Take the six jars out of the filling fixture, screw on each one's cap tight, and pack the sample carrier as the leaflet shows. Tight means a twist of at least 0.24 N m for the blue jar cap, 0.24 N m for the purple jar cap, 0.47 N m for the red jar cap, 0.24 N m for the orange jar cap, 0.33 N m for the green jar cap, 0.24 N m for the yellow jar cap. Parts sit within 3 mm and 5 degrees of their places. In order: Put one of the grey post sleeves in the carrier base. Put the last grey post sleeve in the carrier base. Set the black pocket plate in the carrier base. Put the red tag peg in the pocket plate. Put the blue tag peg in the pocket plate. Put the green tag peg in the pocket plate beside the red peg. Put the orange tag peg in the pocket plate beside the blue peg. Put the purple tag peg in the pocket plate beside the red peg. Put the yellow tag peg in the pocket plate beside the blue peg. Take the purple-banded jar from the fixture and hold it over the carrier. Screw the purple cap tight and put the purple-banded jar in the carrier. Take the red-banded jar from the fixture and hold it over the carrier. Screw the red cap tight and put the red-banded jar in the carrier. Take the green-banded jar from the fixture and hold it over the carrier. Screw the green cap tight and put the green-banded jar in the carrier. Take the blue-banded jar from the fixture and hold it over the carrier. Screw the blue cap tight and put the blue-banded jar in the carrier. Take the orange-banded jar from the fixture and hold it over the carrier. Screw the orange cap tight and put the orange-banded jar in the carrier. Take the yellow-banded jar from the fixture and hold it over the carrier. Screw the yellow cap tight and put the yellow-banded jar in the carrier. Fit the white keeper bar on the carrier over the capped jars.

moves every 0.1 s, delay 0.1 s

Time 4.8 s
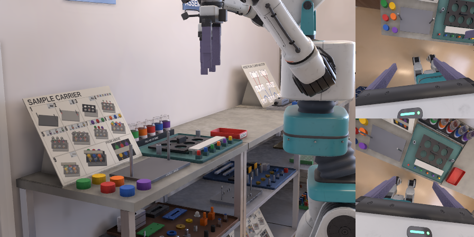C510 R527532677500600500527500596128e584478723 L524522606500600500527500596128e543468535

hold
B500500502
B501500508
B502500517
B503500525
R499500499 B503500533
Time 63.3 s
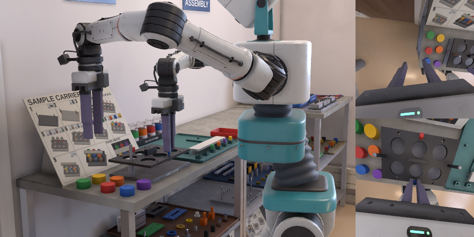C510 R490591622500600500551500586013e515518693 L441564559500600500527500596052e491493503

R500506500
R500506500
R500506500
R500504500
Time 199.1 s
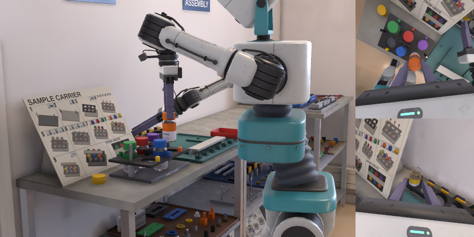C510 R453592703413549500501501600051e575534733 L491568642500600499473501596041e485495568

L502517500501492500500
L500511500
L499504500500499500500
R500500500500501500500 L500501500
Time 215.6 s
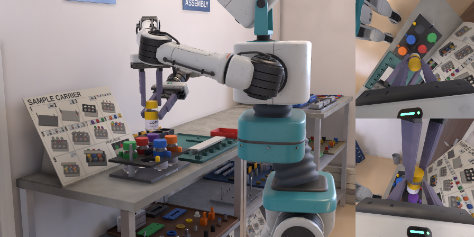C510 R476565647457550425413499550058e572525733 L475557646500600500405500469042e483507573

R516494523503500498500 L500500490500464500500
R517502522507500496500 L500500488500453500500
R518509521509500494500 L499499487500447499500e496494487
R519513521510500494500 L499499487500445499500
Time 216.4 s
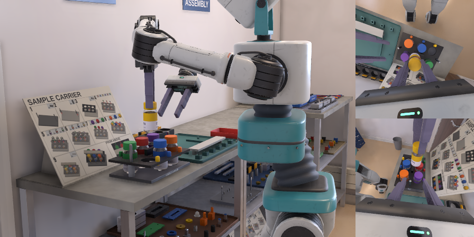C510 R491570666465571439414500550058e586523734 L475557636500600500515500401042e479504562

R519514521510500494500 L500500483500444500500e497494482
R519514521510500493500 L499500483500445499500e498493483
R520514521511499493500 L499500485500445499500
R520513521511499494500 L499500486500445500500
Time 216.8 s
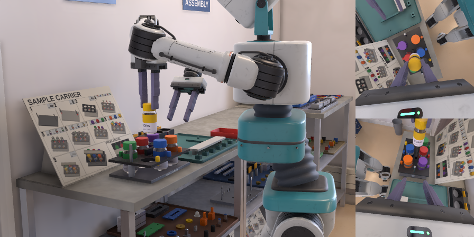C510 R499576675472582451414500550058e590523734 L474557629500600500584500445042e478501554

R519513521511500494500 L500501487499445500500
R519513521511500494500 L500500487499445500500e501492487
R520513521511500493500 L499501486500444500500e502489485
R520513521510500493500 L499501484500444500500e502490483
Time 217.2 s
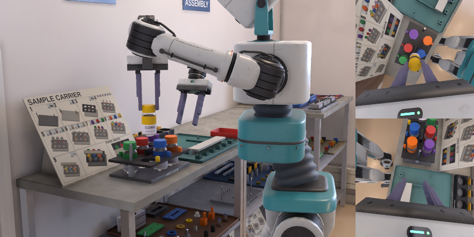C510 R508582685479591465413499550058e593524734 L474557623500600500597501525042e479498548

R519512521510500494500 L500503485500445499500e502492484
R519512521511500494500 L499506488500445499500e503491487
R520512522511500494500 L500508490500445500500
R520512522511500494500 L500509492500445500500
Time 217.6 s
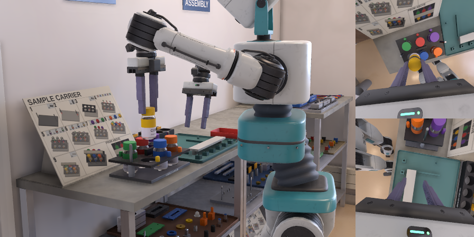C510 R515587693487597478413500550058e595524733 L474559618500600500555500583042e479495543

R520512521511500493500 L500510493500445500500
R519512521511500493500 L499511492500445500500e503493493
R516512518509500495500 L499511493500445500500e504491494
R512514513506500496500 L500511494500446500500e504492495
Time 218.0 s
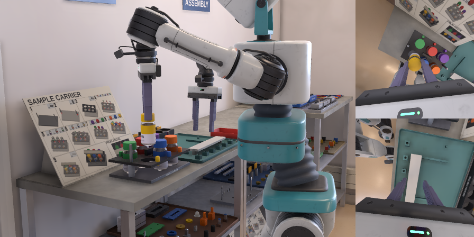C510 R524592702496600494413500550058e597525733 L474564614500600500476500597042e480493540

R507516507504500497500 L500514495500458500500e502496497
R502516503 L500519496500477500500
R501512500 L500518498500491500500
L500511499
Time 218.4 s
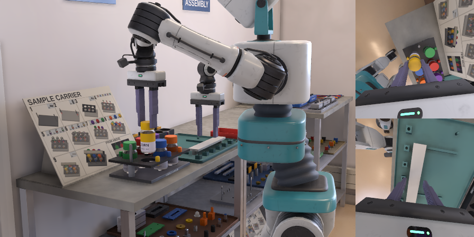C510 R527599706500600500413500550058e597526733 L474571612500600500424500565042e481492538

R500501500 L500505500
hold
hold
hold
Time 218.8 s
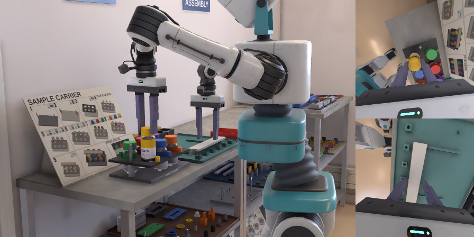C510 R527600706500600500413500550058e597526733 L474573612500600500424500565042e480493538

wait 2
L500500500500499500500
L499500499
L499501499
L500504500
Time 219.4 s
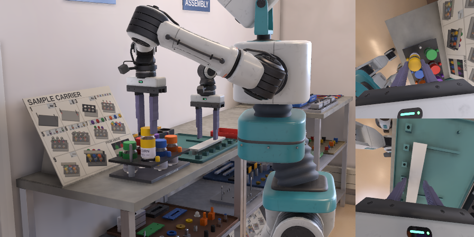C510 R527600706500600500413500550058e597526733 L473574612500600500423500564042e480493538

L500506500
L500505500
L500505500
L501505500
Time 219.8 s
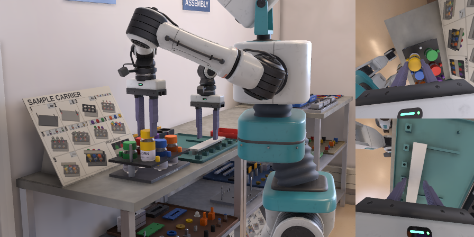C510 R527600706500600500413500550058e597526733 L473576612500600500423500564042e480494538

hold
hold
hold
R500504499 L500510500
R500508498 L500519500
